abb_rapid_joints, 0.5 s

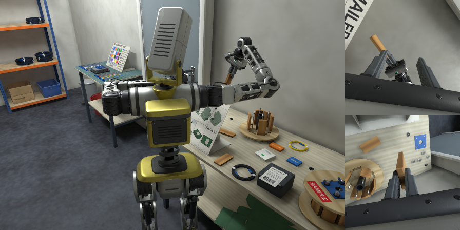R joints 72 80 -36 97 96 -106 78, 406 -433 1164, 30 17 -94, 81 47 35, 11. L joints 82 11 -88 114 -3 -42 23, 406 -205 1170, 50 -87 0, 40 23 88, 62. Torso joints 441. Base. Camera -932 86 1620, 88 -11 -46, -13 -99 -2
T_ROB_R: MoveAbsJ [72.0,80.3,-36.4,97.3,96.5,-106.0,78.4], vmax, fine, tool0;
T_ROB_R: g_MoveTo 11.0;
T_ROB_L: MoveAbsJ [82.2,11.2,-88.0,113.7,-2.9,-42.2,22.6], vmax, fine, tool0;
T_ROB_L: g_MoveTo 62.3;
Set_torso [440.9];
Set_base [0.0,0.0,0.0];

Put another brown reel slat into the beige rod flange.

T_ROB_R: MoveAbsJ [70.1,80.5,-40.4,85.2,88.3,-111.3,63.7], vmax, fine, tool0;
T_ROB_R: g_MoveTo 0.2;
T_ROB_L: MoveAbsJ [90.3,11.0,-94.7,113.7,-5.9,-42.8,12.5], vmax, fine, tool0;
